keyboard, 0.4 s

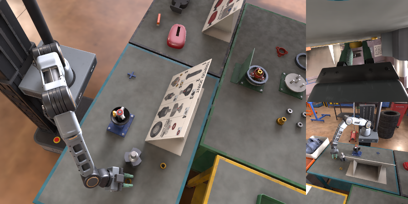R -13 1116 139, 82 57 -2, 2 1 100, 29. Base. Camera 1150, 8 90 44, 100 -9 0

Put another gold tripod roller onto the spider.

> d8 r57 k6 q8 x29
